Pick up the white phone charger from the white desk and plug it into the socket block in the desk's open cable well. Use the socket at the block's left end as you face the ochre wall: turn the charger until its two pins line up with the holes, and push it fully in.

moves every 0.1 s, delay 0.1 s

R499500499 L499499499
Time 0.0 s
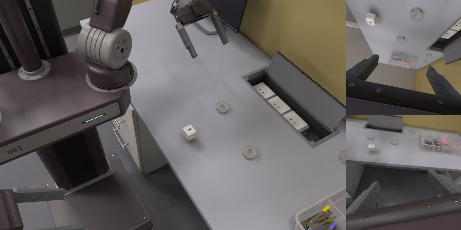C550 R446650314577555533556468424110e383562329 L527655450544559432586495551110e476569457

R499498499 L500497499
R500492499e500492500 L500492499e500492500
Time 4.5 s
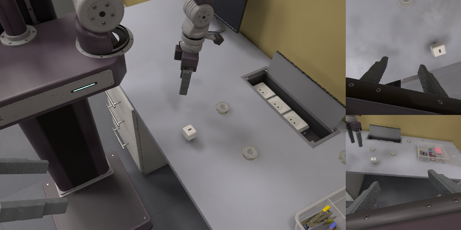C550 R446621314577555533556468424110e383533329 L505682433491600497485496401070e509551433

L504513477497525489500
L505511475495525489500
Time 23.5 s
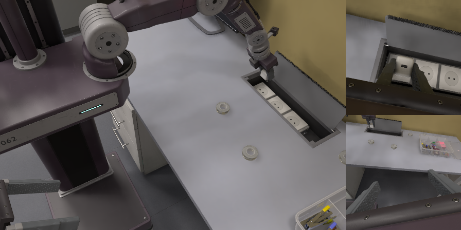C550 R446641314577555533556468424110e382552329 L590706475540589523549500413035e519603442

L499514500
L499513500
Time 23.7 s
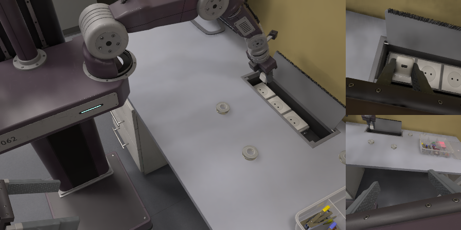C550 R446641314577555533556468424110e383552329 L590710475540589523550500413035e519606442

L498513500499500500500
L499513501
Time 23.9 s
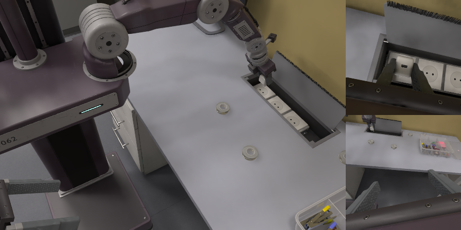C550 R446641314577555533556468424110e382552329 L590713476540589523550500413035e519609442

L499512501
L499511500
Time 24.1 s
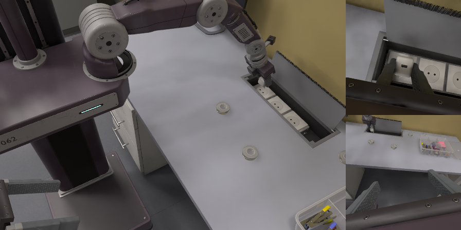C550 R446641314577555533556468424110e382552329 L590716476540589522550500413035e519612442

L499509500
L499507499
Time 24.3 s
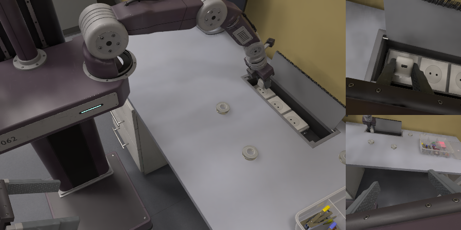C550 R446641314577555533556468424110e382552329 L590718476540589522550500413035e519614442

L499506499
L499506500
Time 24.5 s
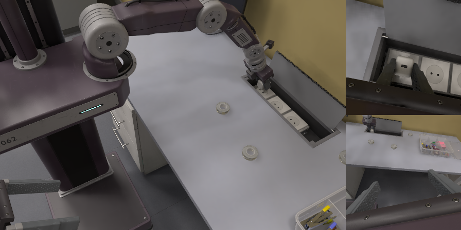C550 R446641314577555533556468424110e382552329 L590720476540589522550500413035e519616442

L499506500
L499507500
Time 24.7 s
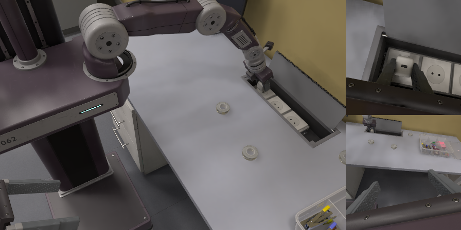C550 R446641314577555533556468424110e382552329 L590721476540589523550500413035e519618442

L498508499
L498509499
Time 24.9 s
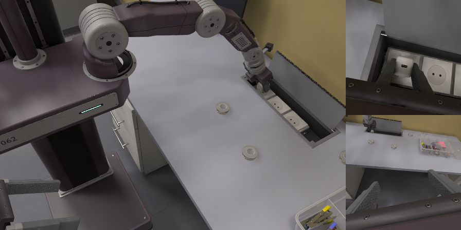C550 R446641314577555533556468424110e383552329 L590723476541589523550500413035e519619442

L498510499
L498510499
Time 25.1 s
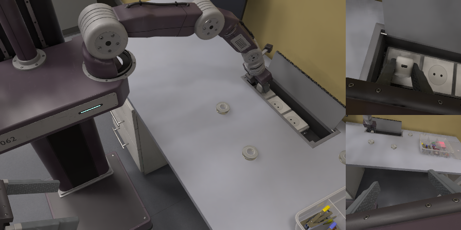C550 R445641314577555533556468424110e383552329 L590724476541588523549500413035e518622442

L498510499
L498512499
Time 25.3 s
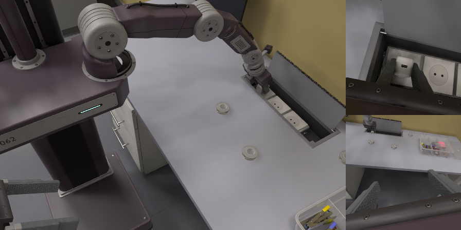C550 R445641314577555533556468424110e383552329 L590725476541588523549500413035e518623442

L498513499
L498515499
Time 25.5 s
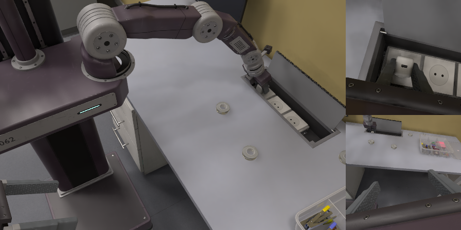C550 R445641314577555533556467424110e383552329 L590725476541588523549500413035e518624442

L498515499
L497514499
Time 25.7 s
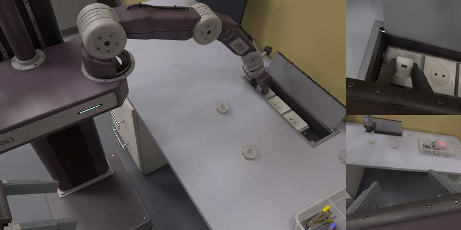C550 R445641314577555533556468424110e383552329 L590726476541588523549500413035e518625442

L497515499
L497516499
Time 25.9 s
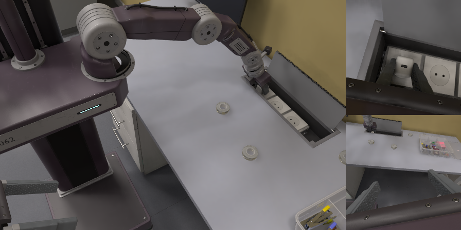C550 R445641314577555533556467424110e383552329 L590726476541588523549500413035e518625442

hold
L497516499
hold
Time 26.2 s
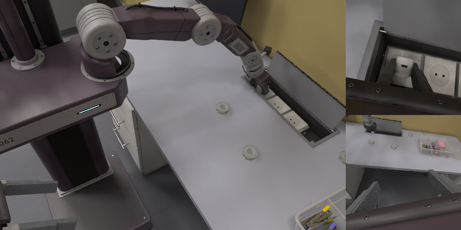C550 R445641314577555533556467424110e383552329 L590726476542588523549499413035e518626442

hold
L497515499
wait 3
L497514499
L497511499
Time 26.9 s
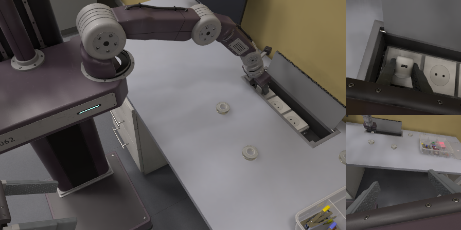C550 R445641314577555533556467424110e383552329 L590726476542588523549499413035e518625442

L497508499
L497505499
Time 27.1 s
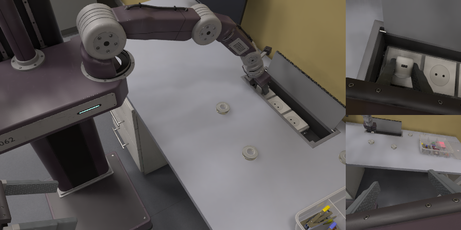C550 R445641314577555533556468424110e383553329 L590726476542588523549499413035e518624442

L497502499
L497499499
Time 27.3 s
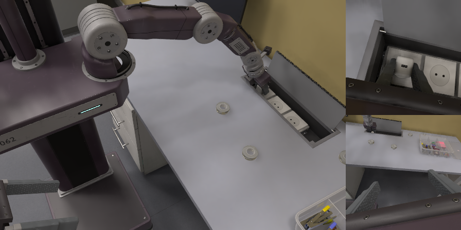C550 R446641314577555533556468424110e383553329 L590726476542588523549499413035e518623442

L497498499
L497497499
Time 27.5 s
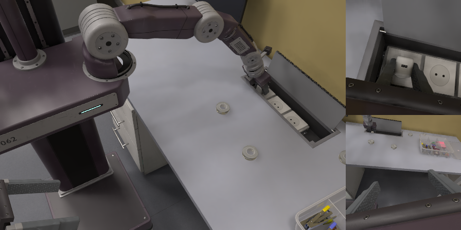C550 R446641314577555533556468424110e383552329 L590726476541588523549500413035e518623442

hold
hold
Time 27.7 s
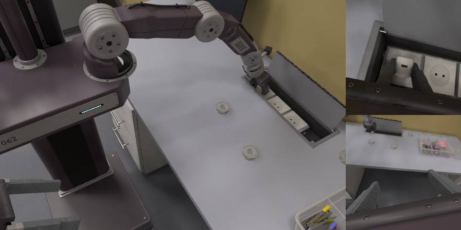C550 R446640314577555533556468424110e382552329 L590726476541588523549500413035e518623442

L497499499500500501517
L497500499
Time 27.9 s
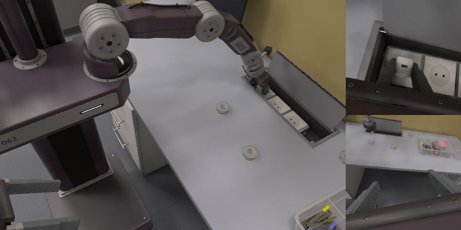C550 R446640314577555533556468424110e382552329 L590726476541588523549500413035e518623442

hold
hold
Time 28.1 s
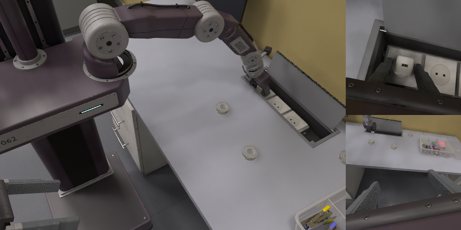C550 R446640314577555533556468424110e382552329 L590726476541588523549500413052e518623442

L500499500
L499497500
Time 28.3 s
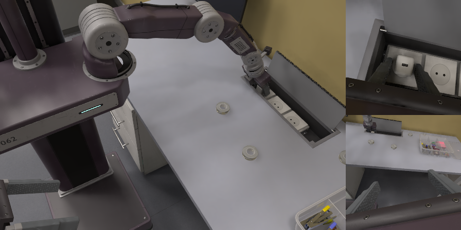C550 R446640314577555533556468424110e382552329 L590726476540589523549500413052e518623442

L498489499
L497481498
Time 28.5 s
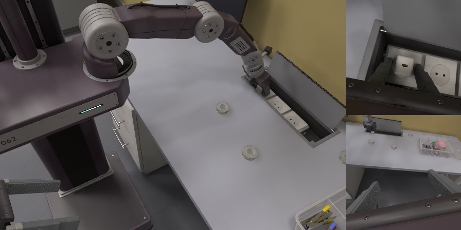C550 R446641314577555533556468424110e382552329 L589725476540589523549500413052e518621442

L496475498
L495471497500500500516
